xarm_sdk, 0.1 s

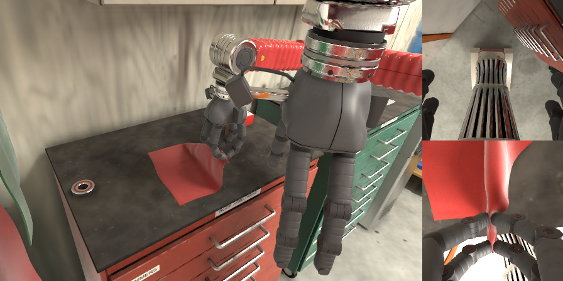R 500 -318 106, 0 0 -100, -78 -62 0, 0, tips 18 -9 144, 18 6 143, -18 7 143, -18 -7 143. L 399 -5 266, 0 0 -100, 0 -100 0, 126, tips 18 74 147, 18 -74 147, -18 -74 147, -18 74 147. Camera 477 235 479, 8 -84 -53, -99 -14 7
right.set_servo_cartesian([499.5, -318.5, 105.7, 180.0, 0.2, -51.6])
right.set_gripper_position(0)
right.move_thumb(18.4, -8.8, 144.5)
right.move_index(18.4, 6.0, 142.7)
right.move_middle(-18.4, 7.3, 143.3)
right.move_ring(-18.4, -7.1, 143.1)
left.set_servo_cartesian([399.3, -5.0, 266.0, 180.0, 0.0, 0.0])
left.set_gripper_position(850)
left.move_thumb(18.4, 74.0, 146.6)
left.move_index(18.4, -74.1, 146.5)
left.move_middle(-18.4, -74.1, 146.5)
left.move_ring(-18.4, 74.1, 146.5)

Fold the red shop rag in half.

right.set_servo_cartesian([501.2, -316.1, 106.1, 180.0, 0.0, -51.7])
right.move_thumb(18.4, 14.2, 131.5)
right.move_index(18.4, -22.3, 124.9)
right.move_middle(-18.4, -22.0, 124.9)
right.move_ring(-18.4, 22.9, 124.1)
left.set_servo_cartesian([399.1, -5.2, 266.1, 180.0, 0.0, 0.0])
